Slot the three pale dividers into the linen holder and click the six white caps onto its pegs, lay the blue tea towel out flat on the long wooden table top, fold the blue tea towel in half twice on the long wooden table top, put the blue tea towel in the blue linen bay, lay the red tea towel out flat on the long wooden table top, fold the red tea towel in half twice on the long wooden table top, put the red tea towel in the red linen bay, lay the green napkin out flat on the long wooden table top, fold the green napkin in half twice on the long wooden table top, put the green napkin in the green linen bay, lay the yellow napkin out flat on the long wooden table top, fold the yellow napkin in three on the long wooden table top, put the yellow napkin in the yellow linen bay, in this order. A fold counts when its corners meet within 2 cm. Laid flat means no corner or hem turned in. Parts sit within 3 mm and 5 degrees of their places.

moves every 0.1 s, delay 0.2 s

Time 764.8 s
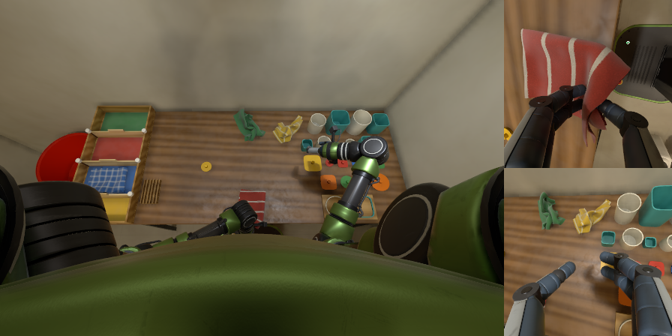C569 R565684342481583553597510520034t500474645i512525647m488525647e552654242 L495740278504594534501534406004t500511646i512490647m488490647e423651235 E500569

L500501496t500498499i500507499m500508499
L500501496i500508499m500506498
Lt500493497i500505498
Lt500488496i500506497m500507497
Lm500507497
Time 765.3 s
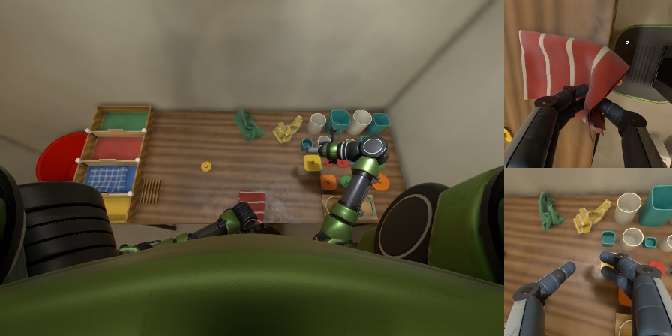C569 R565684342481583553597510520034t500474645i512525647m488525647e552654242 L495740277504594534501534406002t500512647i512493648m488493648e422651235 E500569

Lt500489496
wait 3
L499497500501500500500
L499493502502500500500
L499487504505500500500
L499481507508500500500
L500476509510500500500
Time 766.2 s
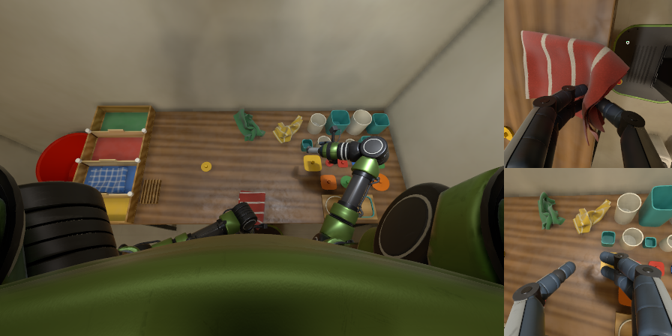C569 R565684342481583553597510520034t500474645i512525647m488525647e552654242 L495739277504593535501535406001t500510647i512491648m488492648e422651235 E500569

L500473512510500500500
L500470516510501501500
L499468520510501501500
L498466525510502501500
L497465527509502501500
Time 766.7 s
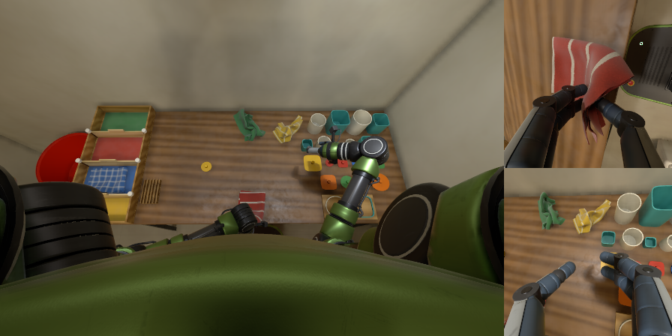C569 R565684342481583553597510520034t500474645i512525647m488525647e552654242 L495730282504589546500546411001t500510647i512491648m488492648e418650234 E500569

L496465530509503502500
L495464531508504503500
L492465535507507504500
L488465539506509505500
L482466543505512506500
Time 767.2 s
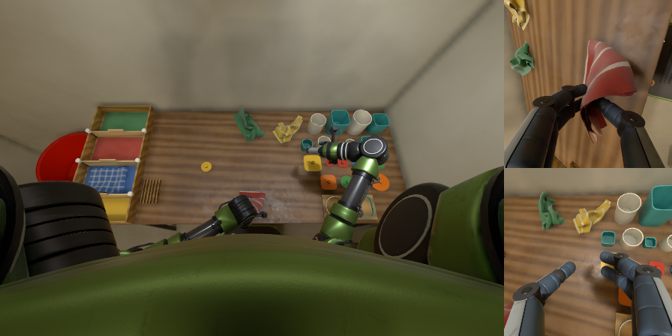C569 R565684342481583553597510520034t500474645i512525647m488525647e552654242 L494716293504583556495556417001t500510647i512491648m488492648e419649232 E500569

L478467546504515507500
L475470546503517508500
L474472546502518508500
L472477544500519509500
L470482541498519510500
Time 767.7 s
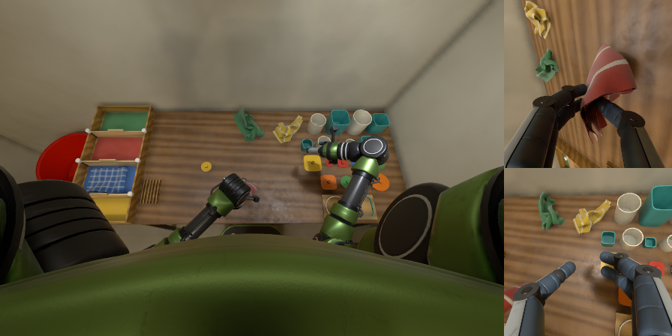C569 R565684342481583553597510520034t500474645i512525647m488525647e552654242 L487704310509580559476559423001t500510647i512491648m488492648e425650228 E500569

L468486540496520510500
L466488538495521511500
L465489538494521511500
L465490537494521511500
L465490537494521511500
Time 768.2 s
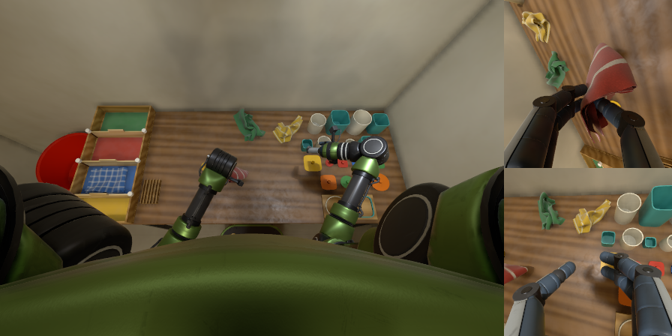C569 R565684342481583553597510520034t500474645i512525647m488525647e552654242 L475697326514584553450552431001t500510647i512491648m488492648e436653232 E500569

L465491537494521511500
L465491537494521511500
L466491537494521511500
L465490536493521511500
L463489534492521511500
